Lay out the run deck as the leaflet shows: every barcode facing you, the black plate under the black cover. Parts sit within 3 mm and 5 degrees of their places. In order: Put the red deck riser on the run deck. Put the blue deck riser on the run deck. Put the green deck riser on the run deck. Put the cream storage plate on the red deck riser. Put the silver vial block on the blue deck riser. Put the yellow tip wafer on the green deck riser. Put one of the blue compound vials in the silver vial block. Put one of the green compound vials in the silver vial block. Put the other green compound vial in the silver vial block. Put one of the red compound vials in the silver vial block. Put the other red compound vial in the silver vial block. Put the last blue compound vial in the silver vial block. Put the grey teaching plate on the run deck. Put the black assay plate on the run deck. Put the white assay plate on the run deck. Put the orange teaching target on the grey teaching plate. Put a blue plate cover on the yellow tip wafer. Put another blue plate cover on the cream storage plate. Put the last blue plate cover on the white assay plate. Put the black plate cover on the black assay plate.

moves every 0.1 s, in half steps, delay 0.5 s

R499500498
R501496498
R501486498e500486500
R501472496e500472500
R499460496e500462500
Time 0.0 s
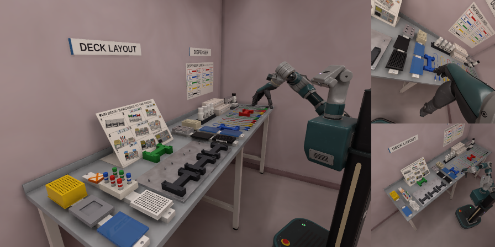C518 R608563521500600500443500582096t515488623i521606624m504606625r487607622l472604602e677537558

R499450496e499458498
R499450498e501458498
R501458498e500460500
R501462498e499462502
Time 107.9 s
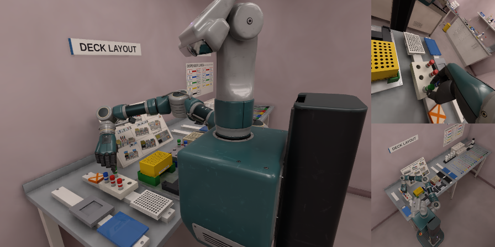C518 R423598419500600500520500402004t515532624i516560625m506543572r490540565l479540558e494540442

R501494496m500500497l500500498
Rr500501498
Rm500501498l500501499
R502496499
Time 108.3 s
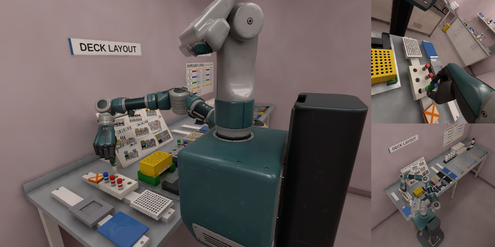C518 R423590419500600500520500402004t515533624i516560625m507544569r490540561l479540555e495536442

R506482502
R511466505e508480500
R533452517
R556448532
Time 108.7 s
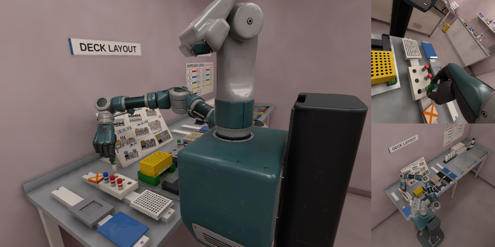C518 R423589419500600500520500402005t515532624i516560625m507544565r490541558l479541553e495536442

R578458548
R592472558e584488535
R599484562i501493498m500500501r499501500e588498534
R599492562t500509498i501491498m499500500r499501499e587506530
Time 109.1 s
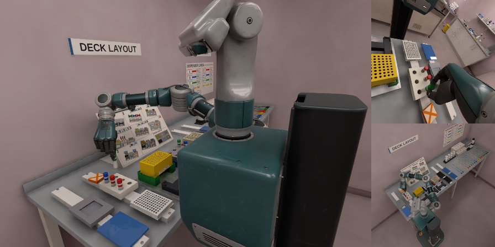C518 R426582421500600500520500402005t515532624i516560625m507545565r490541558l478541552e498532443

R600500567499498498500t501510497i502490497m500500499l500500499e589512524
R599506569t501512497i502488496r500501499e584514519
R598510566t501513496i502487495m500500499r500501499l500501499e579518515
R595514563t502514496i502486495m500500499r500501499e576522510
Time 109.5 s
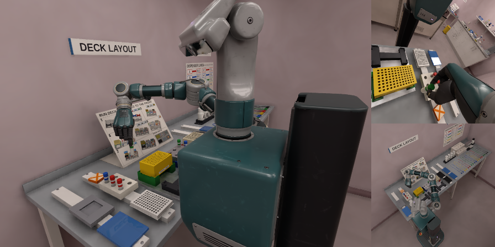C518 R442576432499600500520500402005t515532624i516560625m507545565r490541558l478541552e511529449

R591516562e569522506
R586520559500498500500e559520504
R574526549
R561534535
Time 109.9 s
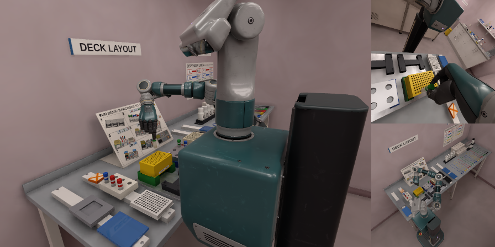C518 R466577450500600499521499402005t515532624i516559625m507545564r490542557l478541551e536532456

R538534519
R519528507t501510497i501491497
R506516500t501506499i501495499
Rm500500501l501499501
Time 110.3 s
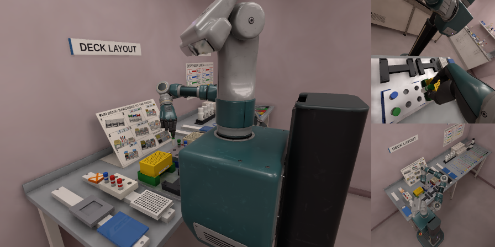C518 R483581462499600499521499402005t515532624i516559625m507545563r490543556l478542551e547536457

Ri501494498r500500501
hold
hold
R501504498
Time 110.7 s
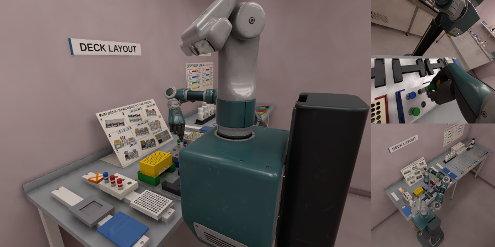C518 R490588466500600499521499402005t515532624i516560625m507545563r490543556l478542551e554540457

R500512500
R501516498
R501516498
R501516498
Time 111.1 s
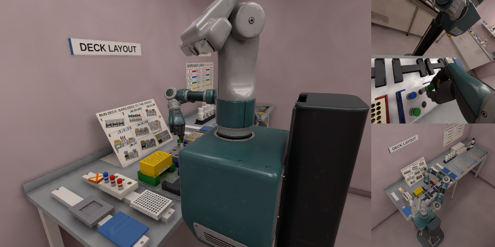C518 R490588466500600499521499402005t516532625i516560625m507545564r490543557l479541552e554540457

R501518498
R499518496
R499518496
R499514496
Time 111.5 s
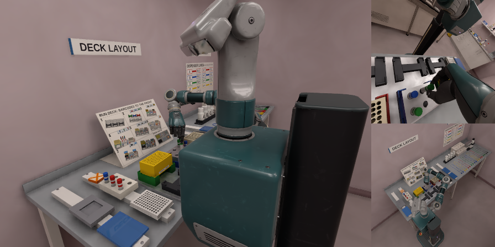C518 R490591466500600499521499402006t516532625i516560625m507545564r490543557l479541552e554541457

R501510496
R501506496
hold
hold
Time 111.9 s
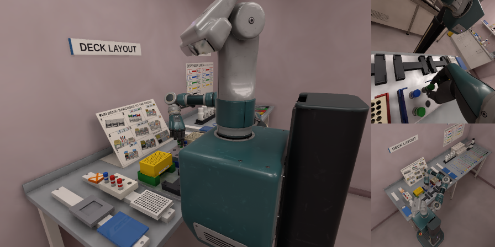C518 R490595466500600499521499402006t516532625i516560625m507545564r490543557l479541552e554542457

Rt500505499i501495499m500500501
R501496496t500502500i500498500
Rt500499500i500501500m500500499
R501496496t500499500m500500499
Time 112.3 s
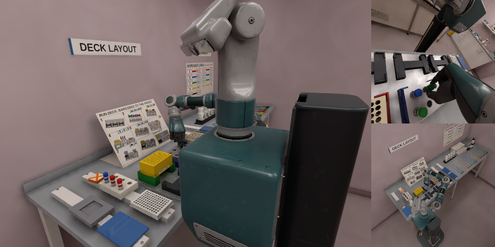C518 R490597466500600499521499402005t516532625i516560625m507545564r490543557l479541552e554543457

R501486496t500498500i500502500
R499474496t500498500i499502500
R491470487t500495500i499505500m500500502r500499501l500500501e492486500
R479470471t500492500i500509500m500499505r500498504l500499502e485484500
R457474447i500508500m500499504r500500504l501497503e475486501
